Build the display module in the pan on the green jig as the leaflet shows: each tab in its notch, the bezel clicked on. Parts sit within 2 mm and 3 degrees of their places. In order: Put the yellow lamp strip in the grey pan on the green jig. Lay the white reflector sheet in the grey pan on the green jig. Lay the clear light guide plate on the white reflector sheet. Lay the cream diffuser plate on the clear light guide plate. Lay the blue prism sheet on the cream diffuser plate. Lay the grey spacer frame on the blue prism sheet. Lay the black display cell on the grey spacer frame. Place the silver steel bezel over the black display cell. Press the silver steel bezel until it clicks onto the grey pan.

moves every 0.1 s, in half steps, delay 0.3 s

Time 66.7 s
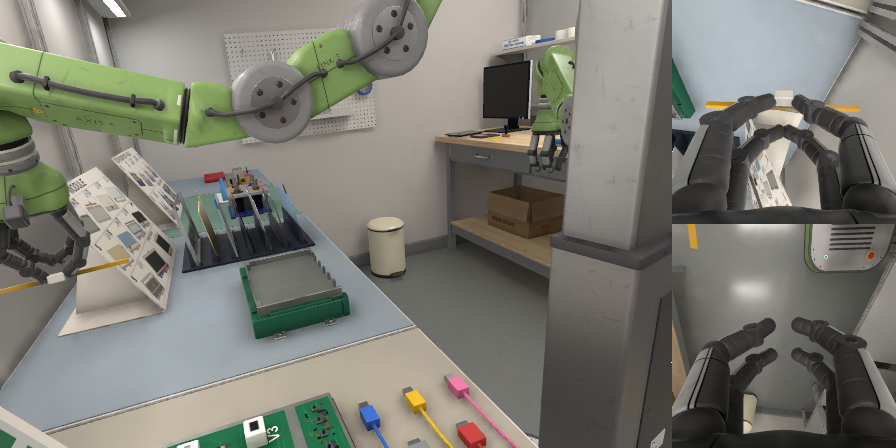C518 R637560517499600500414500449015t518484647i518516647m482516647r482484647e621523445 L397548377484595527413500451014t518515646i518484646m482495645r482505645e478500383

hold
L511500506500506500500
L520504515500514500500
L526508523500522500500
L531512528500528500500
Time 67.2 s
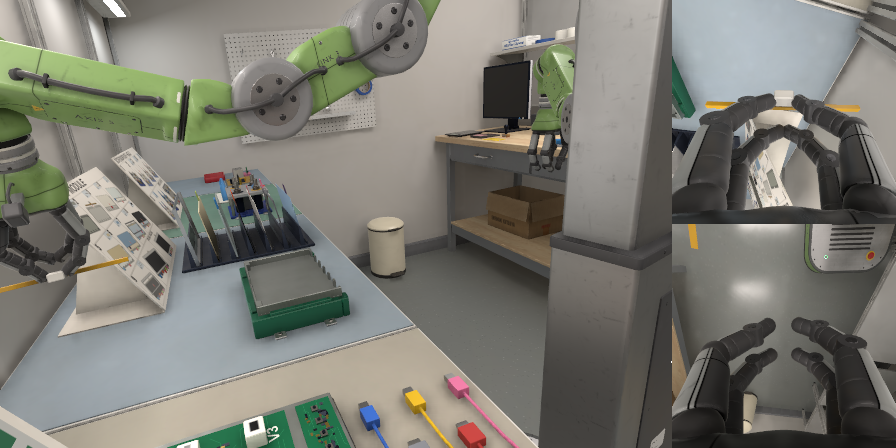C518 R637560517499600501414500449015t518484647i518516647m482516647r482484647e621523445 L398548377485595528412500453014t518515646i518484646m482495645r482505645e479501383

L537514531500532500500
L539514535500534500500
L539516535500536500500
L539516535500538500500i499521491
L538518533502536499500i499521491
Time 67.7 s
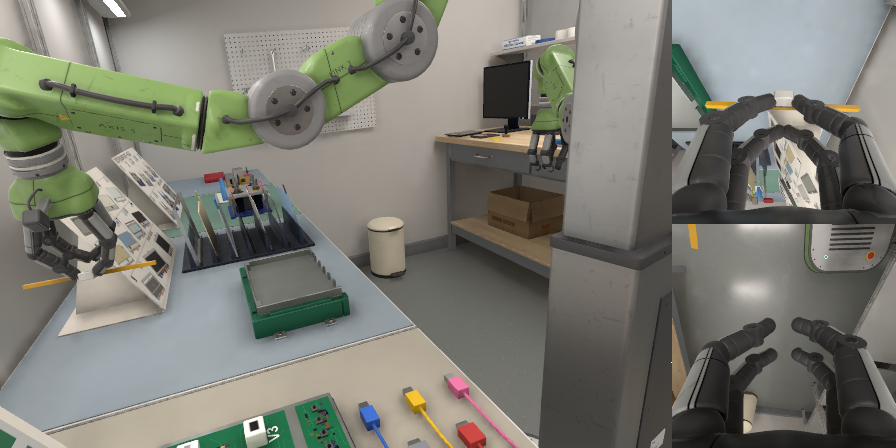C518 R637560517499600501414500449015t518484647i518516647m482516647r482484647e621523445 L407552385492595530403499477014t518515646i518484646m482495645r482505645e483505387

L538518533502536499500i499521491
L539518535500536500500i499521491
L541518536500536500500
L541518536500536500500
L540520539499536498500
